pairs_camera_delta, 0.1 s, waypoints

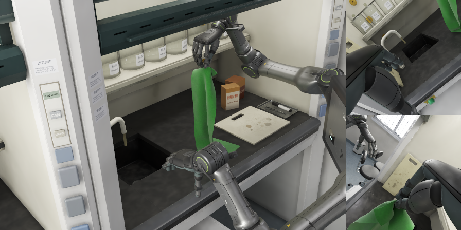R 139 -216 1727, -17 96 23, -64 7 -77, 0, tips 18 45 150, 24 60 149, 4 59 149, -15 58 145, -33 60 130. L 48 215 1362, -9 76 64, 51 59 -63, 114, tips 18 13 147, 25 -124 148, 5 -125 149, -15 -125 145, -33 -123 122. Camera 1117, -5 -88 -47

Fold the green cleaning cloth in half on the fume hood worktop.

R: position x=-16 y=+37 z=-6 rotation rx=+0.2 ry=-0.3 rz=-0.4 thumb thumb_x=+1 thumb_y=+19 thumb_z=-6 index index_x=+0 index_y=-5 index_z=-2 middle middle_x=+1 middle_y=-3 middle_z=-2 little little_x=+0 little_y=+1 little_z=-1 | L: position x=+0 y=+0 z=+0 index index_x=+0 index_y=+0 index_z=+0
